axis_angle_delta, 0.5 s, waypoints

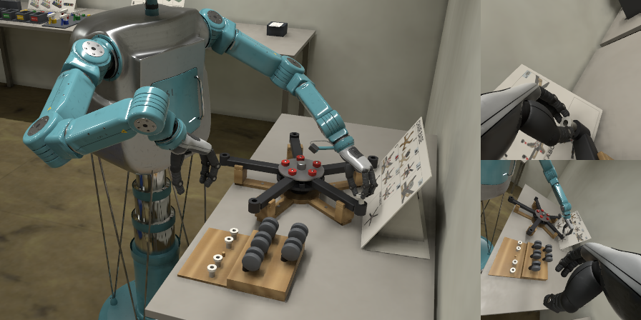R 473 -345 370, 0 0 -100, 26 97 0, 46, tips 15 16 125, 23 77 125, 6 77 126. L 624 233 130, 22 -4 -97, -95 22 -22, 17, tips 16 -30 125, 24 -61 125, 6 -61 125. Base. Camera 1126 -1109 941, -51 73 -46, 81 58 2

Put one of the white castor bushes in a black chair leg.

right position: 0.0 0.0 0.0; rotation: -0.25 -0.97 -0.03 0.3; thumb: 0.0 0.0 0.0; index: 0.0 0.0 0.0
left position: -0.1 0.0 -0.4; gripper: 0.0; thumb: 0.0 -1.1 -0.2; index: -0.1 0.5 -0.2; middle: -0.1 0.5 -0.2
base: 0.0 0.0 0.0
